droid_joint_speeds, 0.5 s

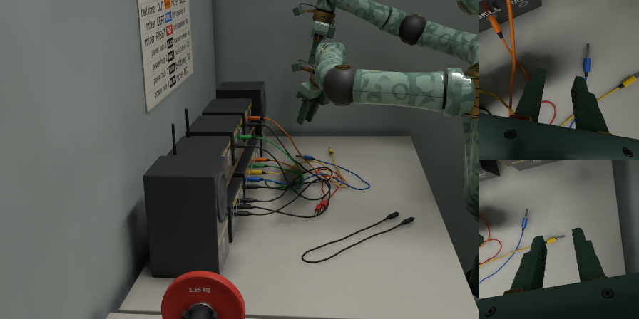R joints 114 26 -71 62 127 -126 61, 664 -208 293, 25 8 -97, 31 -95 0, 30. L joints 104 12 -86 84 98 -94 83, 616 -13 152, 42 -14 -90, -32 -95 0, 30. Torso joints 230. Base. Camera -57 1758 622, 43 -85 -30, -90 -44 -4

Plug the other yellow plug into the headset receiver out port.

[0.00, 0.00, 0.00, 0.00, 0.00, 0.00, 0.00, 0.73, -0.34, -0.33, 0.17, -0.40, -0.06, 0.35, -1.42, 0.73, 0.000, 0.000, 0.000, 0.000]
